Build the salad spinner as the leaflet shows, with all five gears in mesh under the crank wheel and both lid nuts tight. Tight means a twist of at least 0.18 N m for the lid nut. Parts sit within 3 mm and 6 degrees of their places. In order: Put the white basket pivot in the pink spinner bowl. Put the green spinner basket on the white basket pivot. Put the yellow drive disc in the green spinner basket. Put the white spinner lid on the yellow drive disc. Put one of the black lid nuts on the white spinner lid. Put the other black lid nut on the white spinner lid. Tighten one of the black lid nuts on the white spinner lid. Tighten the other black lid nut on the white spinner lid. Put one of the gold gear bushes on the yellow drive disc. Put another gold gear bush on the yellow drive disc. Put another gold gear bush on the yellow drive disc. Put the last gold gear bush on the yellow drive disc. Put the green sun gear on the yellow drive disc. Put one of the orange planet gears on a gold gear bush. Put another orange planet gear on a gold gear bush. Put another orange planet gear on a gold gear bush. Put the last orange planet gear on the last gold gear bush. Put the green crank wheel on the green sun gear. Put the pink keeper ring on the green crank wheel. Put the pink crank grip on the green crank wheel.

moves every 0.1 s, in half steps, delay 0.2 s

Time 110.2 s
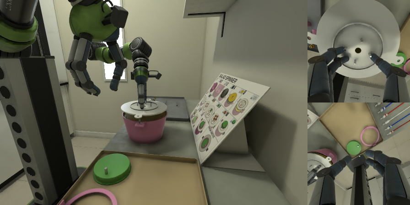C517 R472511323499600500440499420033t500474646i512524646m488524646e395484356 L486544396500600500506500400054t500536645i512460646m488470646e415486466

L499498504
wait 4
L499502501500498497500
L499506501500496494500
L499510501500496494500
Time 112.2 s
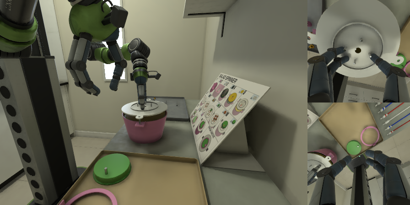C517 R472511323499600500440499420033t500474646i512524646m488524646e395484356 L486544397503600501508501400054t500536645i512459646m488470646e414487467

hold
hold
hold
hold
hold
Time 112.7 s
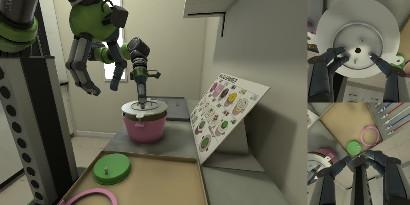C517 R472511323499600500440499420033t500474646i512524646m488524646e395484356 L486544397504600500509500400054t500536645i512459646m488470646e413487467

L499500501
L499504501
L499508501501500501500
L497512500
L499512501
L497516503
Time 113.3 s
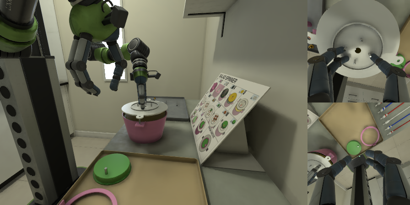C517 R472511323499600500440499420033t500474646i512524646m488524646e395484356 L486544397504600501509500400054t500536645i512459646m488470646e413487467

L497498503
hold
Lt500495500i500510499
hold
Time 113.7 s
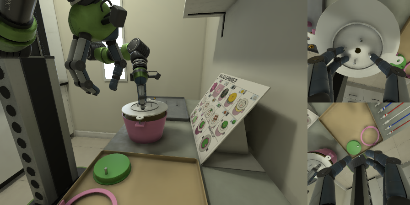C517 R472511323500600500440499420033t500474646i512524646m488524646e395484356 L486545397504600501509501400054t500536645i512459646m488470646e414487466

hold
Lt500493500i500512499m500501500
L499496501
hold
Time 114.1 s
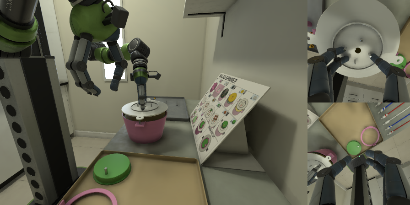C517 R473512323499600500440499420033t500474646i512524646m488524646e395484356 L486545397503600501509501400054t500536645i512459646m488470646e414487466

L499494501
L499494501
L499494501
L499496501499500501500t500492498i500508500m500504500
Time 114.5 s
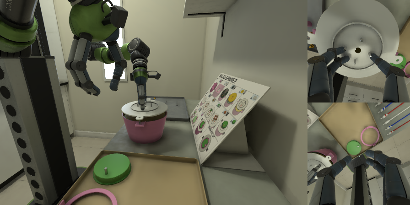C517 R472511323499600500440499420033t500474646i512524646m488524646e395484356 L486544397503600501509501400053t500536646i512460646m488471646e414487466

Lt500494499
Lt500497499i500502501
Lt500502500m500499500
L497500503t500506501i500496501m500494501
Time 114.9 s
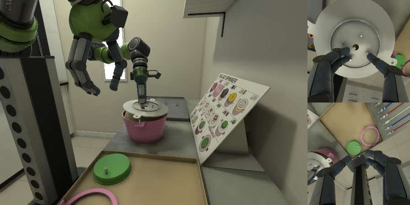C517 R472511323499600500440499420033t500474646i512524646m488524646e395484356 L486544396503600501509501400037t500527644i512472645m488473646e414487466

Lm500493501
Lm500493501
hold
hold
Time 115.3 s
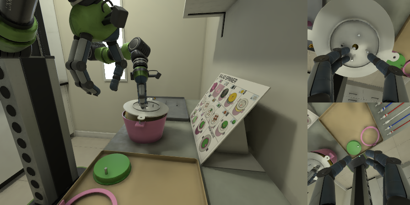C517 R473511323499600500440499420033t500474646i512524646m488524646e395484356 L486544396502600501509501400043t500530645i512470646m488470646e414487466

hold
hold
hold
Lm500501500
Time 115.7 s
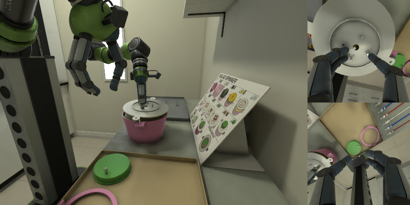C517 R472511323499600500440499420033t500474646i512524646m488524646e395484356 L486544396502600501509501400046t500532645i512469647m488467647e414487466

hold
Lt500505500i500495500m500496500
L499494501t500513500i500487500m500486500
L499488501t500516500i500485500m500481499
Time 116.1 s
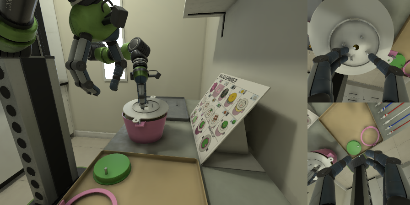C517 R472511323499600500440499420033t500474646i512524646m488524646e395484356 L486544396502600501509501400046t500532645i512469647m488467647e414487466

L499480501i500488500m500481499
L500476503501502501500m500486499
L503476503506510505500m500492499
L507480501512518508500m500501500
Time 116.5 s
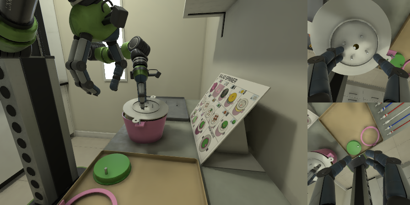C517 R472511323499600500440499420033t500474646i512524646m488524646e395484356 L486542396503600501509501400075t500546645i512456647m488451646e414487466

L510486501518524513500m500507501
L511488499520526513500m500508501
L510490501517522511500
L506492503512516508500
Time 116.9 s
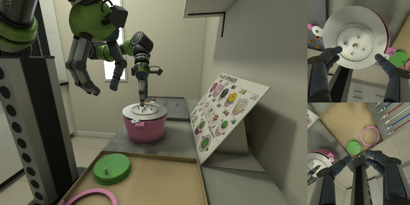C517 R472511323499600500440499420033t500474646i512524646m488524646e395484356 L487539397499600506501506400081t500548645i512453647m488447646e418485463

L502496504509510505500
L500496503504506504500m500501500
hold
L499498501500502500500
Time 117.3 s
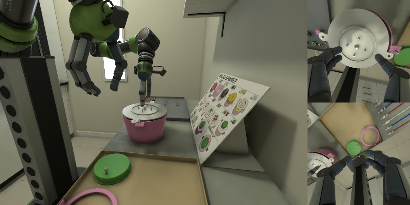C517 R473512323499600500440499420033t500474646i512524646m488524646e395484356 L488538397495599515489514402078t500548645i512453647m488452647e424482458

hold
hold
hold
L496506507496500499500
L492514515490500496500
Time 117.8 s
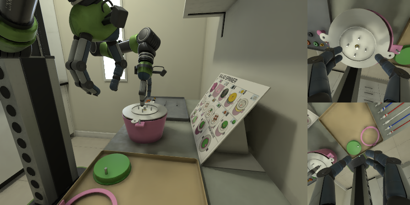C517 R472511323499600500440499420033t500474646i512524646m488524646e395484356 L488538397494599516488515402078t500548645i512453647m488453647e425481458

L488524519484500494500
L485530522481500491500
L488538519485500492500
L492540515488500495500
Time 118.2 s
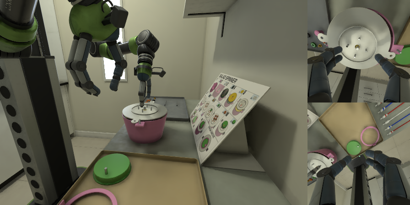C517 R473512323499600500440499420033t500474646i512524646m488524646e395484356 L488540398496599512488511401078t500548645i512453647m488453647e422483461

L496536507494500497500
L497526503
L499516501
L499508501
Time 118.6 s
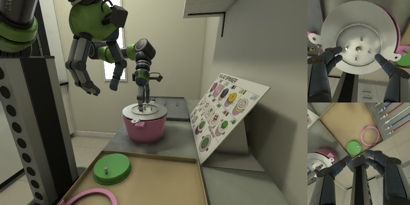C517 R472511323499600500440499420033t500474646i512524646m488524646e395484356 L486546400499600504488504401078t500548645i512453647m488453647e418485465

hold
hold
hold
L497502500t500491500i500508500m500508500
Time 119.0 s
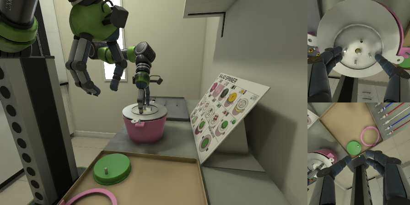C517 R473511323499600500440499420033t500474646i512524646m488524646e395484356 L486549400499600504488504401078t500548645i512453647m488453647e418485465

L499504499t500488500i500512500m500512500
L499504499500498500500t500488500i500512500m500512500
Lt500494500i500506500m500507500
Lt500499500i500502500m500499500
L497502503500502500500t500496499i500505499m500500499
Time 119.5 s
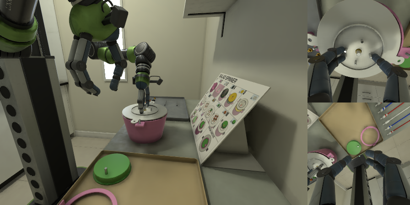C517 R472511323499600500440499420033t500474646i512524646m488524646e395484356 L486549400499600504488504401061t500539645i512460647m488462647e418485465

L497502503500500500500t500495499i500506499
Lt500492499i500509499m500505499
hold
Li500510499
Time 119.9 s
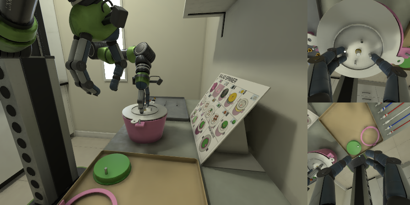C517 R472511323499600500440499420033t500474646i512524646m488524646e395484356 L486549399499600504489504401059t500538645i512459646m488464646e418485465

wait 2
Rt500505500i500496500m500496500 L499494504
L499484504
Rt500505500m500496500 L499476501
Rt500502499i500499500m500499500 L499472501
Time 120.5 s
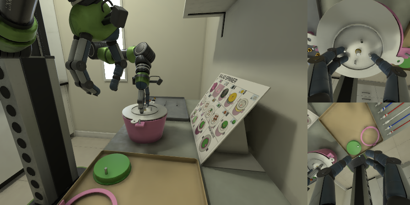C517 R472511323499600500440499420032t500475646i512524646m488524646e395484356 L486549400499600504489504401056t500537645i512460646m488468646e418485465

Rt500506498i500496499m500496499 L497468500
R497498506t500502499i500499500m500499500 L499466504
R501504523t500504499i500498499m500497499 L501462517
R508512545t500505499i500496499m500496499 L506462538
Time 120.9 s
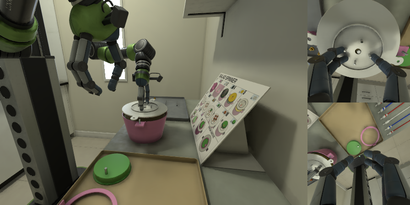C517 R473511323499600500440499420023t500480645i512520646m488520646e395484356 L486545400499600504489504401056t500537645i512460646m488468646e418485465

R515522579t500499501i500500501m500500501 L512470567497498500500
R519530604t500496501 L516482593497496500500
R523534624497500500500 L516492610497494500500
R524538631t500497501 L517498615
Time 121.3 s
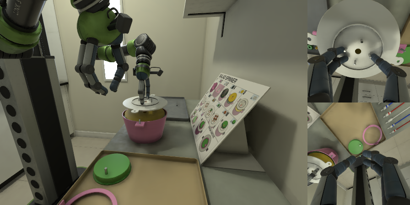C517 R474513329499600500440499420015t500485644i512517645m488517645e394485358 L487540404499600504489504401056t500537645i512460646m488468646e417486467

R525538633 L518498617500494500500
R525540633500500500500 L518498614500494500500
R526540632 L518498614499494499500
R526540632500500500500 L518500614499494499500
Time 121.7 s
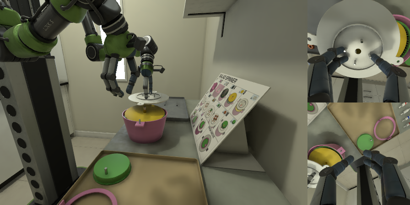C517 R478520350499600498440498420022t500480645i512519647m488519647e390487367 L490539423499600502492502400056t500537645i512460646m488468646e413488474

R525540633 L518498614
R525540633 L518498614500494500500
R525540633500500500500 L518498614500494500500
R524540631 L518498608
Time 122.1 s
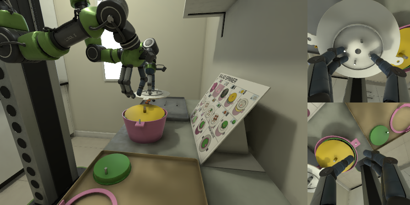C517 R483526371498600498440497420022t500480646i512519647m488519647e390488373 L494539441500600501495501400056t500537645i512460646m488468646e411489479

R522544615 L514498591500496500500
R516550596 L510498569
R510548560 L503498541500498500500
R503542532
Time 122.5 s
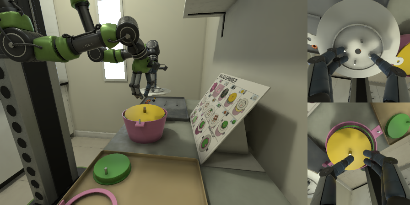C517 R487534393497600497440496420022t500480646i512519647m488519647e392487378 L497539459499600500498500400056t500537645i512460646m488468646e411489483

R499528510
R497516503 L497498500501500499500
hold
R497502500499500499500 L499498499
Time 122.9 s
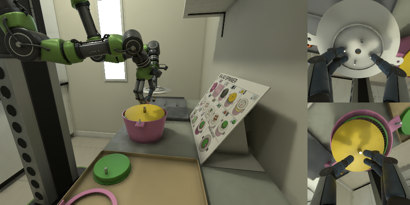C517 R489541401498600497440496420022t500480646i512519647m488519647e393487380 L498539465499600500499500400056t500537645i512460646m488468646e412489484

hold
hold
R499498499
hold
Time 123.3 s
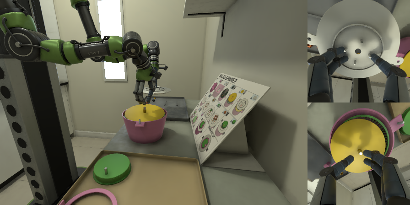C517 R489542401498600497440496420022t500480646i512519647m488519647e393487380 L498539465500600500499500400056t500537645i512460646m488468646e412489484

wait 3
L497496497
hold
hold
L497498497
hold
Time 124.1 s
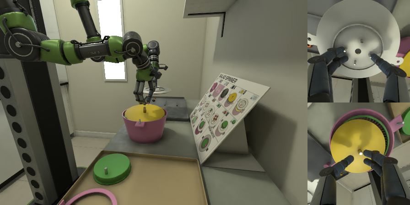C517 R489542401498600497440496420022t500480646i512519647m488519647e393487380 L498539464500600500499500400056t500537645i512460646m488468646e412489483

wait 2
R496504496507500501500
R494510492513502501500
R492518490517502502500
R494526492517500502500
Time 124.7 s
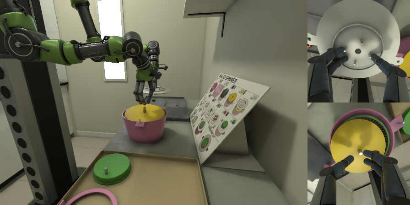C517 R489542401498600499440497420022t500480646i512519647m488519647e393487380 L498539464500600500499500400056t500537645i512460646m488468646e412489483

R496534496
R497538500
R496534502
R497526503
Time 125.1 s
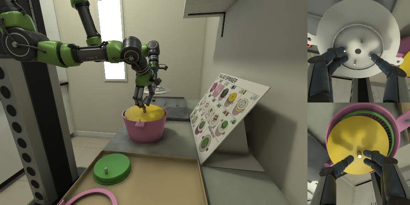C517 R488547400497600507440503420022t500480646i512519647m488519647e393487378 L498539464500600500499500400056t500537645i512460646m488468646e412489483

R497516503
hold
hold
hold
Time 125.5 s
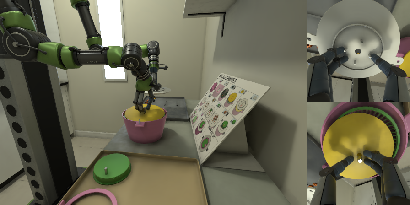C517 R488552400497600507440504420022t500480646i512519647m488519647e393487378 L498539464500600500499500400056t500537645i512460646m488468646e412489483

hold
Rt500505500i500495500m500495500
hold
Rt500505500i500495500m500494500
Rt500505500i500494500m500494500
Rt500505500i500495500m500494500
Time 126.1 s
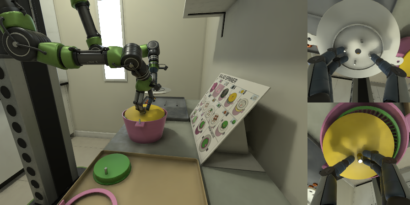C517 R488552401497600507440504420016t500483646i512516647m488516647e393487378 L498539464500600500499500400056t500537645i512460646m488468646e412489483

Rt500505500i500494500m500494500
Rt500505500i500497500m500494500
Rt500501499i500498499m500499499
Rt500504498i500496498m500497498
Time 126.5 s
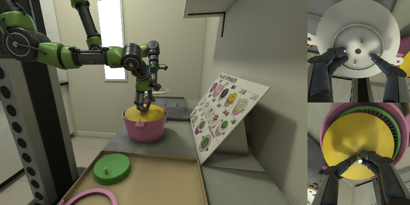C517 R488552400497600507440504420006t500488646i512511647m488510647e393487378 L498539464500600500499500400056t500537645i512460646m488468646e412489483

Rt500507496i500493497m500495497
R499500499t500508497
R499498499
R497492500496500499500i500493497
R497486500492500500500
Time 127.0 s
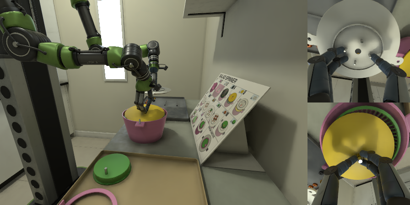C517 R488552400497600507440504420003t500489645i512510647m488508646e393487378 L498539464500600500499500400056t500537645i512460646m488468646e412489483

R497482497487500499500
R498482490484500499500
R498486487486500498500
R498490487489500498500
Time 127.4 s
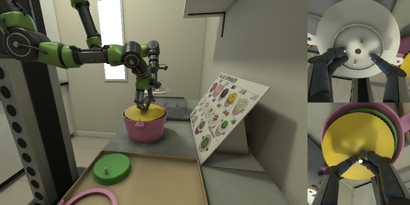C517 R488550400497600502440500420003t500489645i512510647m488508646e393487379 L498539464500600500499500400056t500537645i512460646m488468646e412489483

R498496490493500499500
R498496493494500500500
hold
hold
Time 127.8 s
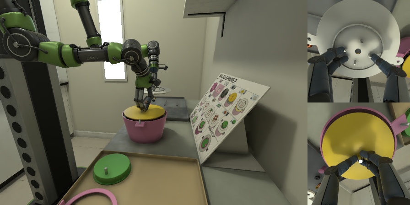C517 R488549398498600496440495420003t500489645i512510647m488508646e392487379 L498539464500600500499500400056t500537645i512460646m488468646e412489483

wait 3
R497500500
R499506501
R499510501
R499512501497500500500
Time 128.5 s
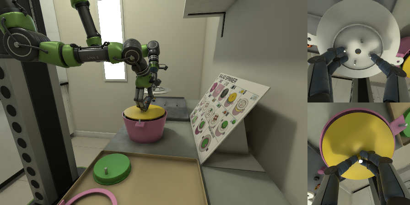C517 R488549398497600495440494420003t500489645i512510647m488508646e393487379 L498539464500600500499500400056t500537645i512460646m488468646e412489483

R497512500
R497510500
R497510500
R497510500
